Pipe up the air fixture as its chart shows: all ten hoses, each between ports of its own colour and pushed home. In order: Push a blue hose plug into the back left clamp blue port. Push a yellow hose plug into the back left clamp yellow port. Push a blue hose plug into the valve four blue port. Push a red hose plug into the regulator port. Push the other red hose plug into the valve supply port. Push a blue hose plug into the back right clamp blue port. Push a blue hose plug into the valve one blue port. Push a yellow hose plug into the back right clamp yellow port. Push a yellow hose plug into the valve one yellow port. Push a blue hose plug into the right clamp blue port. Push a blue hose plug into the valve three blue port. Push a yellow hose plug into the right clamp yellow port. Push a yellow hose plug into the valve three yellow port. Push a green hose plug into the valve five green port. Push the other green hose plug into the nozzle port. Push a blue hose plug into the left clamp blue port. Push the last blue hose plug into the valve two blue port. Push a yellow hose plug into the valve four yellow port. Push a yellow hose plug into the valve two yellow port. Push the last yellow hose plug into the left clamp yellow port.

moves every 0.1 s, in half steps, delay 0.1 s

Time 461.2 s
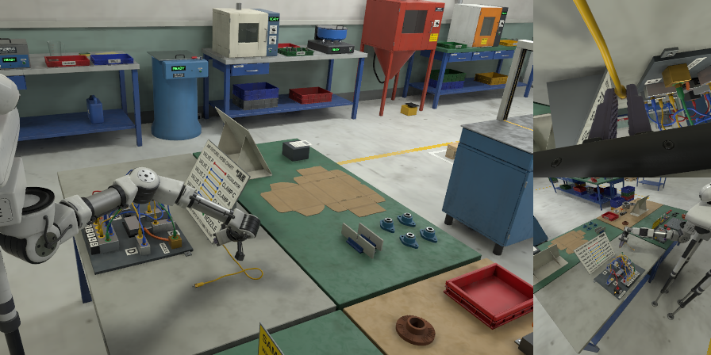C525 R468728604454564561420500440012e411654564

R531408455508524499500e492434497
R538414450510528498500e496438491
R539416449513530495500e497438488
R542418446513530495500e496442486
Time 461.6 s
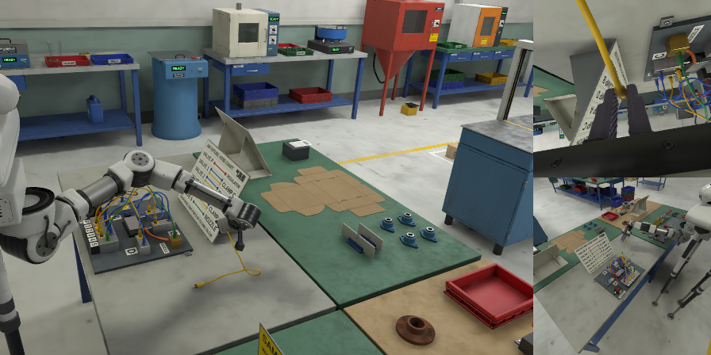C525 R476708594469560574410506457012e410641562

R544416445514532492500e496442484
R547418446513532490500e494444485
R546418449510532487500e489444485
R545416451509532485500e481448491
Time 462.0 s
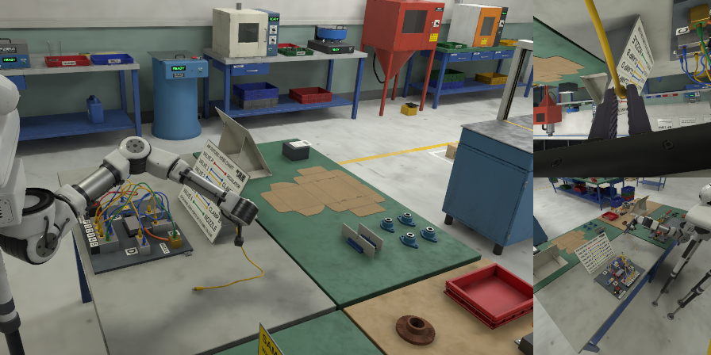C525 R484693584488555583404514477012e409629559

R542416455508532484500e473472503
R541414459505530481500e469494515
R541416463502530478500e469502519
R540420466501528476500e470500517
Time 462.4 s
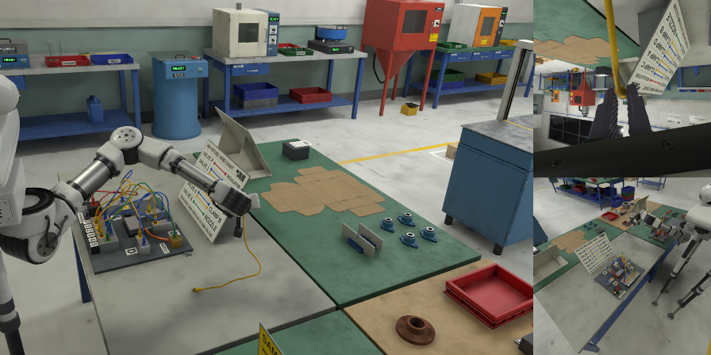C525 R494674574516551585404528501012e403625561

R537426465501528476500e473510518
R539430464498526475500e476512516
R539432464496526474500e480520519
R538432467491524473500e482528520
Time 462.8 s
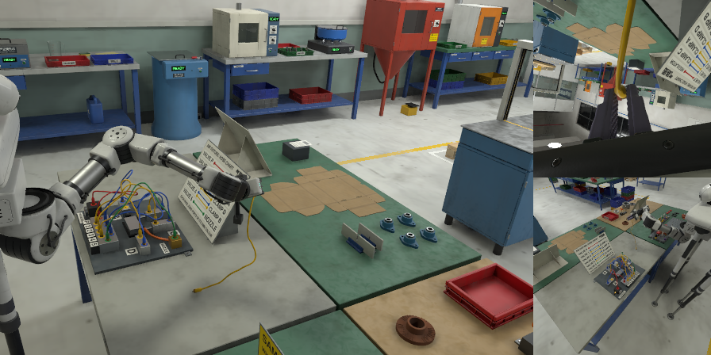C525 R501660568537547580411543516012e398627564

R533436471489524472500
R533438475487524473500
R531440474485522474500
R531444474483522475500
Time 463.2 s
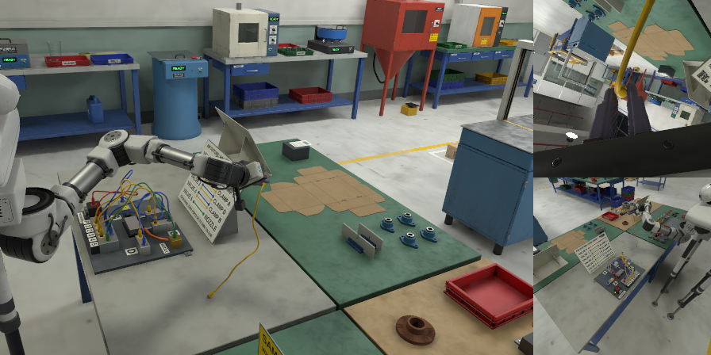C525 R508647562558544568424560526012e395632567

R531448476482522477500
R526458485484518483500
R518470490488512488500
R510484494
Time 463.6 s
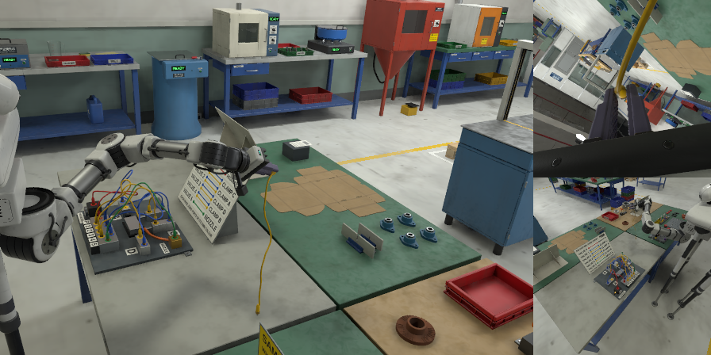C525 R513638558573542555437573528012e393635569

R503496497497502497500
hold
hold
hold
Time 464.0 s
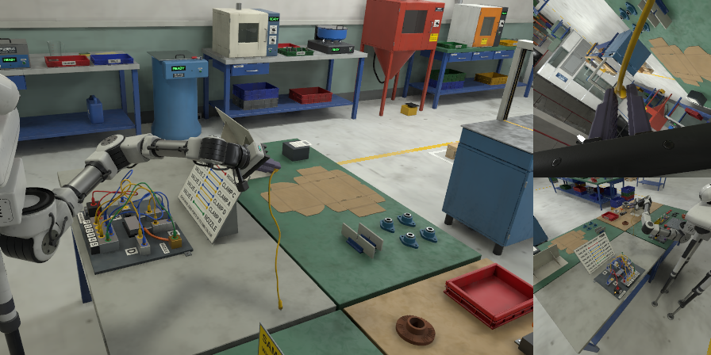C525 R514637557574541553439575527012e393635569

hold
hold
hold
B499501500
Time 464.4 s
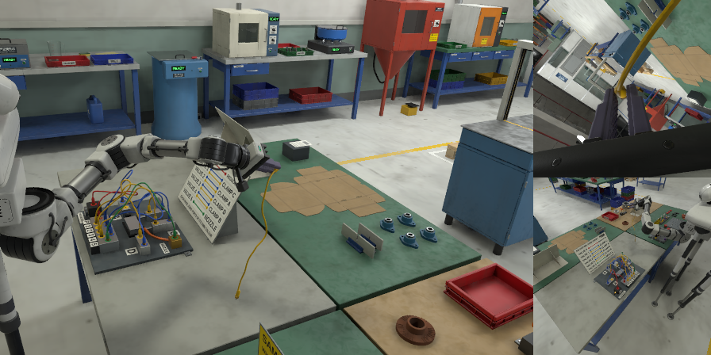C525 R514637557574541553439575527012e393635569

B493503500
B484507500
B473511500
R496494500 B462516500
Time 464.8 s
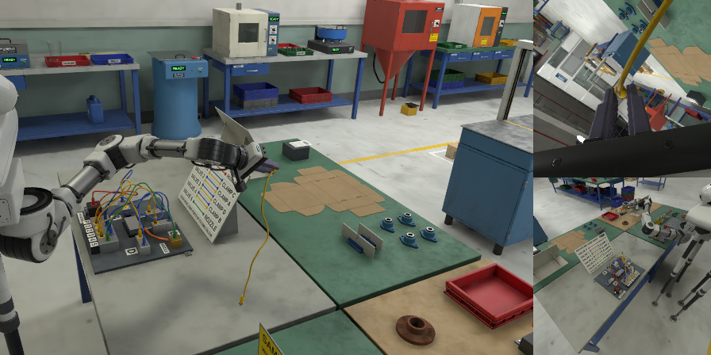C525 R508637557574541553439575527012e387635569

B452520500
B445523501
B440525501
B437527500
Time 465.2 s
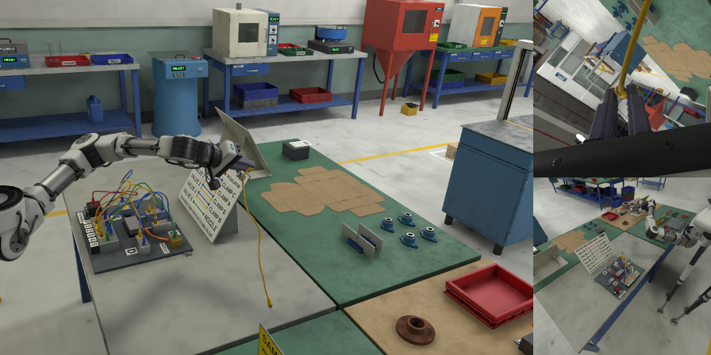C525 R485636558574541553439575527012e364635570

B435528500
B436527500
B438526501
B443524500
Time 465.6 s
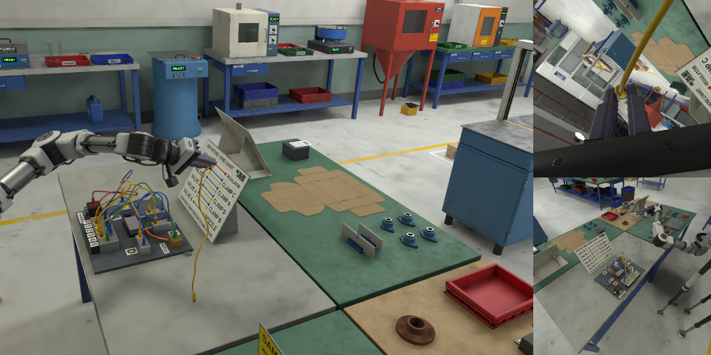C525 R460636559574541553439575527012e336635570

B449521500
B457518500
B467514500
B478510500
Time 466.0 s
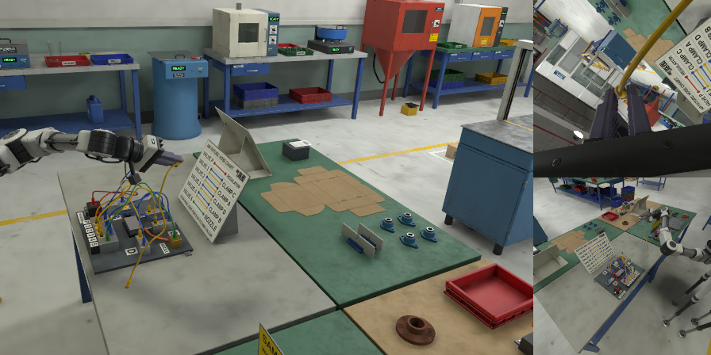C525 R438636560574541553439575527012e316635571

B489505500
hold
hold
hold
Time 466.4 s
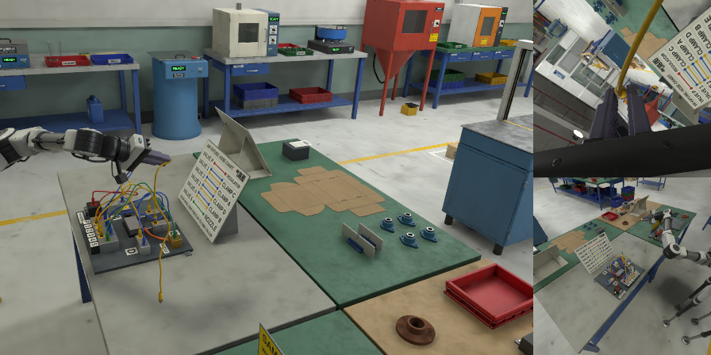C525 R433636560574541553439575527012e313635571

hold
hold
hold
hold
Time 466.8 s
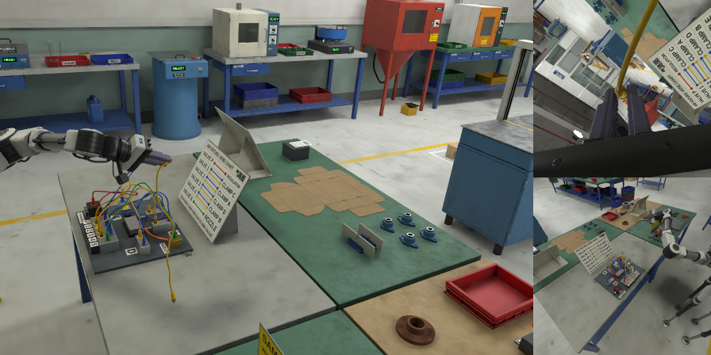C525 R434636560574541553439575527012e313635571

hold
hold
hold
hold
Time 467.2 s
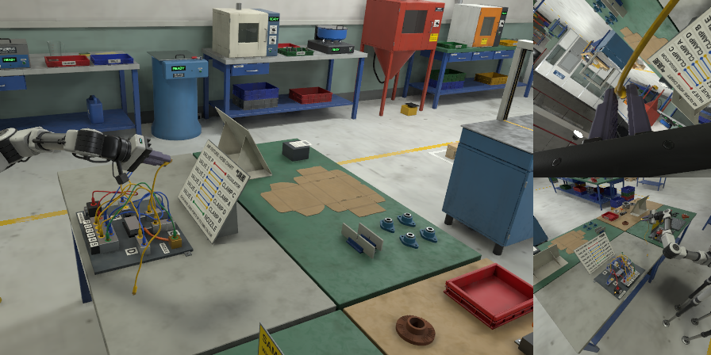C525 R434636560574541553439575527012e313635571

hold
hold
hold
hold
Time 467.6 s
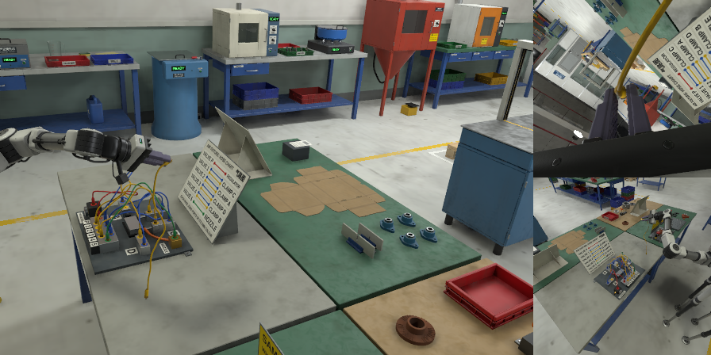C525 R434636560574541553439575527012e313635571

hold
hold
hold
hold
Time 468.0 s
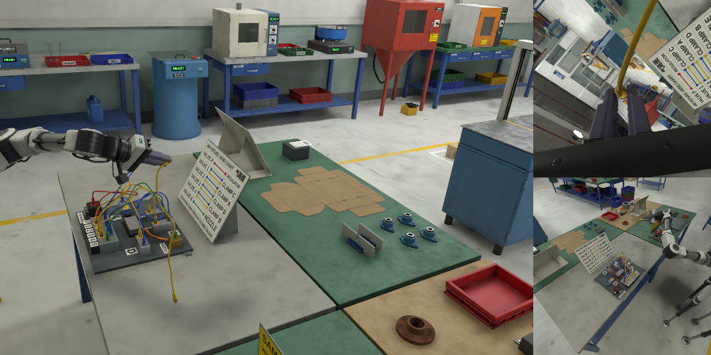C525 R434636560574541553439575527012e313635571

hold
hold
hold
hold
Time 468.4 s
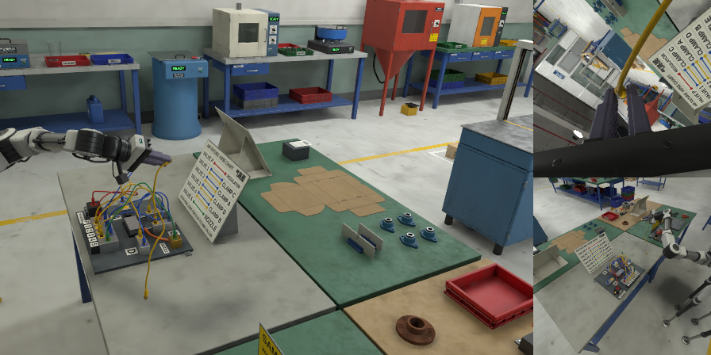C525 R434636560574541553439575527012e313635571

hold
hold
hold
hold
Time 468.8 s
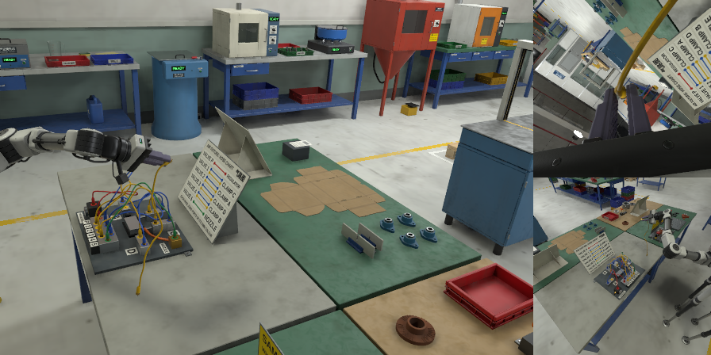C525 R434636560574541553439575527012e313635571

hold
hold
hold
hold
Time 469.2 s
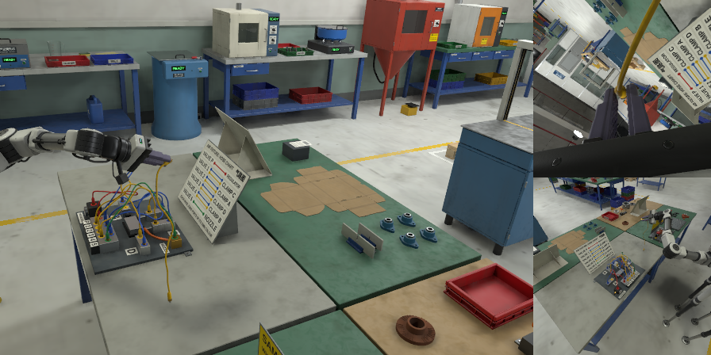C525 R434636560574541553439575527012e313635571

hold
hold
hold
hold
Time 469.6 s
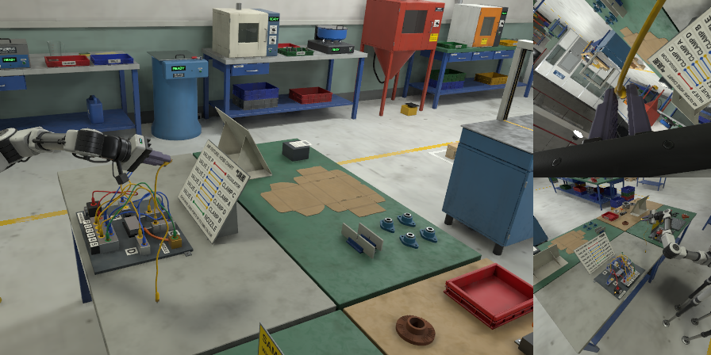C525 R434636560574541553439575527012e313635571

hold
hold
hold
hold
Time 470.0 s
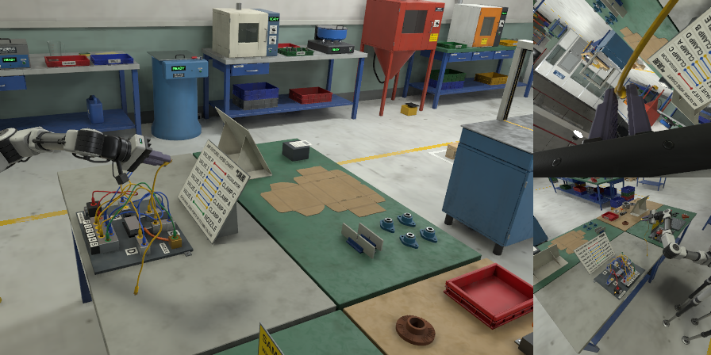C525 R434636560574541553439575527012e313635571

hold
hold
hold
hold
